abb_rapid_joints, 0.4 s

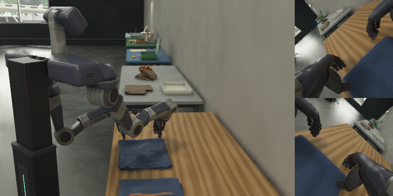R joints -11 49 16 44 20 -75 -60, 629 -58 866, -5 2 -100, 54 84 -1, 51, tips 15 14 125, 21 79 125, 4 80 125, -12 80 122, -28 82 109. L joints -53 18 29 92 -37 -83 54, 491 78 866, 3 -5 -100, -84 -55 1, 51, tips 15 -14 124, 21 -80 125, 4 -80 125, -12 -80 121, -28 -82 109. Torso joints 633. Base. Camera -680 -1097 1572, 73 63 -28, 65 -76 1
T_ROB_R: MoveAbsJ [-11.5,49.3,16.3,44.2,20.3,-75.2,-60.0], vmax, fine, tool0;
T_ROB_R: g_MoveTo 50.5;
T_ROB_R: Set_thumb [15.2,14.2,124.5];
T_ROB_R: Set_index [21.0,79.5,125.3];
T_ROB_R: Set_middle [4.2,79.9,125.4];
T_ROB_R: Set_ring [-12.1,80.4,121.6];
T_ROB_R: Set_little [-27.9,82.0,109.1];
T_ROB_L: MoveAbsJ [-53.0,18.4,29.4,91.9,-37.1,-83.1,53.6], vmax, fine, tool0;
T_ROB_L: g_MoveTo 50.9;
T_ROB_L: Set_thumb [14.9,-13.9,124.4];
T_ROB_L: Set_index [20.9,-79.7,125.2];
T_ROB_L: Set_middle [4.1,-80.1,125.4];
T_ROB_L: Set_ring [-12.2,-80.2,121.4];
T_ROB_L: Set_little [-27.8,-81.7,109.4];
Set_torso [633.1];
Set_base [0.0,0.0,0.0];

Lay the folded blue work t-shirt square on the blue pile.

T_ROB_R: MoveAbsJ [-10.8,51.1,15.1,35.7,18.7,-71.0,-60.5], vmax, fine, tool0;
T_ROB_R: g_MoveTo 50.9;
T_ROB_R: Set_thumb [15.4,13.9,124.5];
T_ROB_R: Set_index [21.8,79.4,125.3];
T_ROB_R: Set_middle [4.2,80.0,125.4];
T_ROB_R: Set_ring [-12.2,80.8,121.5];
T_ROB_R: Set_little [-27.9,82.5,109.1];
T_ROB_L: MoveAbsJ [-51.4,17.9,30.6,87.2,-33.5,-79.8,54.1], vmax, fine, tool0;
T_ROB_L: g_MoveTo 51.2;
T_ROB_L: Set_thumb [15.0,-13.4,124.4];
T_ROB_L: Set_index [20.9,-79.3,125.2];
T_ROB_L: Set_middle [4.1,-80.3,125.4];
T_ROB_L: Set_ring [-12.2,-80.4,121.4];
T_ROB_L: Set_little [-27.8,-82.2,109.4];
Set_base [0.1,0.0,0.0];
